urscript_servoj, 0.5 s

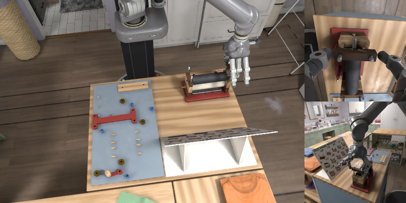R joints -22 36 38 93 -47 69 50, 453 440 182, 6 0 -100, 100 0 6, 92, tips 0 -59 176, 30 124 157, 0 57 178, -30 124 157. Torso joints 805. Base. Camera 1158 -5 1055, -54 4 -84, 13 99 -4
servoj([-0.3850, 0.6266, 0.6638, 1.6257, -0.8280, 1.2015, 0.8799])
rq_move(100)
set_thumb([0.000, -0.059, 0.176])
set_index([0.030, 0.124, 0.157])
set_middle([0.000, 0.057, 0.178])
set_ring([-0.030, 0.124, 0.157])
set_torso([0.805])
set_base([0.000, 0.000, 0.0000])

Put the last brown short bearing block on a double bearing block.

servoj([-0.3844, 0.6261, 0.6640, 1.6264, -0.8278, 1.2001, 0.8802])
rq_move(119)
set_thumb([0.000, -0.054, 0.176])
set_index([0.030, 0.123, 0.158])
set_middle([0.000, 0.046, 0.178])
set_ring([-0.030, 0.125, 0.157])
set_base([0.000, 0.000, -0.0001])
